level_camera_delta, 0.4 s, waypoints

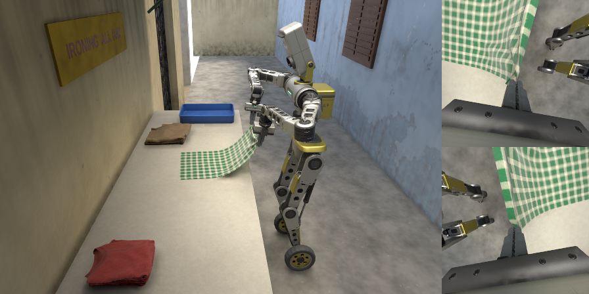R 193 722 1778, -13 98 -18, -99 -14 -5, 2. L 209 722 1475, -15 98 16, 99 14 5, 2. Base. Camera 923, 0 45 89, 100 1 0

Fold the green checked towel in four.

R500500500500500500503 L500501500500500500498 B502500500
